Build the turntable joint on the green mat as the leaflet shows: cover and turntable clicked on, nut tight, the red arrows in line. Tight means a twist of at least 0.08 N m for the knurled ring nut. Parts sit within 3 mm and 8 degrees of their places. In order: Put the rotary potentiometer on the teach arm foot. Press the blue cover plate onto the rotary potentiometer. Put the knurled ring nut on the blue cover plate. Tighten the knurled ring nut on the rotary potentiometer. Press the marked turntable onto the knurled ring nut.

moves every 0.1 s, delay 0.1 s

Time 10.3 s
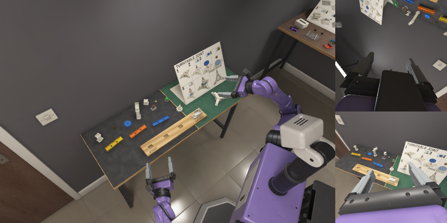C554 R572710443427550547544481588094e670742424 L492731350489507599407534487094e513701217

hold
B501500498
B503500492
B506500483
B509500474
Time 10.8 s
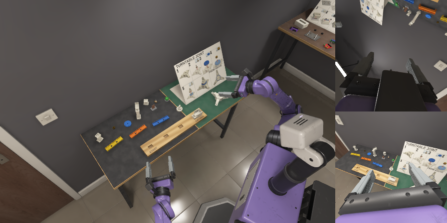C554 R573709444428550548545480587094e671742424 L492731352491507599407534489094e512701218

R500501502 B512500466
L500500502 B514499458
R501500501 B517499451
B519499446
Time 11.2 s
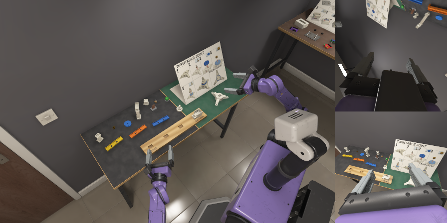C554 R584710450434550556554480582094e678742420 L493731368502507600406534499094e500701231

B521499440
L500501501 B524499433
B526498428
B527498424
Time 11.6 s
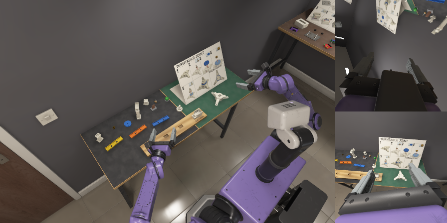C554 R604709459445550567569480570094e690742411 L499731395520507598407534517094e480701258

R501501501 B527498422
R502500500 L501499500 B528498421
B529498418
B529498417
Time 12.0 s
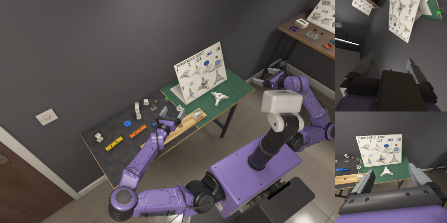C554 R631709464463550578583481552094e702742397 L514731426543507590414534538094e463701297

B529497417
B529498419
B528498423
B527498424
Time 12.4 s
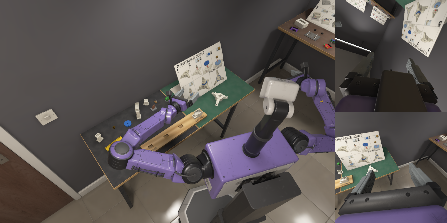C554 R662710462486550585594481527094e713742375 L539731458566507575428534560094e455701353

B526498426
B524498432
R500500500 B522498438
B520498443
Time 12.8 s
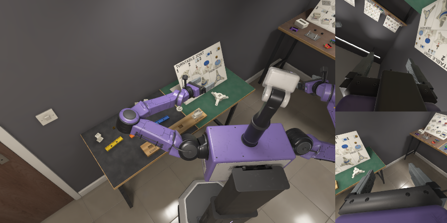C554 R682710455502550587598481509094e716742362 L561731474579507561441534573094e458701383

B518499450
B516499457
R499500500 B513499464
L499500500 B510499471
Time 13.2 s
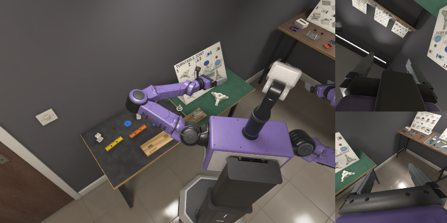C554 R697710447515550585598481494094e717742350 L580731484587507549452534581094e465701411

B507499480
R499499499 L498499499 B504499488
R498499500
hold
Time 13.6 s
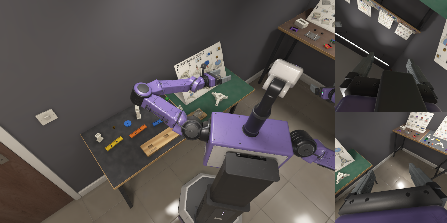C554 R702710444519550584598481489094e717742345 L587731487589507544456534583094e469701422

L499500499
hold
hold
L485510501509501511492e493500488 B500500500
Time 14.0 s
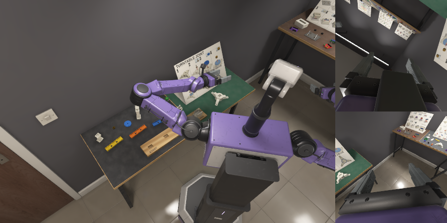C554 R702710444519550584597481489094e717742345 L587731487589507544456534583094e469701422

L469520502519502522484e491492478
L457527502526504531500e496472472
L454529503527505533492e505456473
L460525502522506529500e515449480
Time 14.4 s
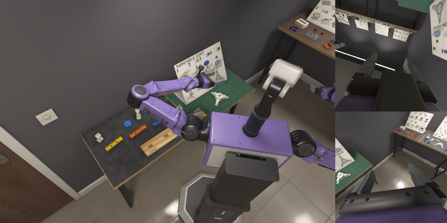C554 R701709444519550584597481489094e717742345 L576738487587520544454503589070e467698416

L469520502517505523500e535434490
L476515503513504518500e549430497
L477512504512504516500e551439500
L475514504514505518492e545456500
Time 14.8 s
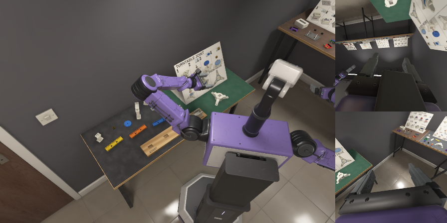C554 R702710444519550584597481489094e717742345 L565745488583535545463473589070e476677411

L466520503518509525500e539466499
L457526502521512531492e534474499
L452529503522515535500
L451529503522517536492
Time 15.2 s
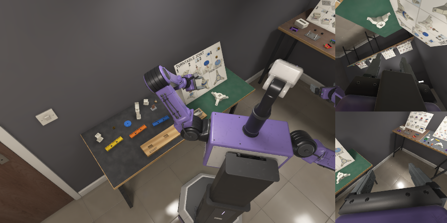C554 R702709444519550584597481489094e717742345 L553752489575549545486446583054e491664411

L451530503520519537500
L450529502519521537492
L450529502517522538500
L451529502515523537500e521495512
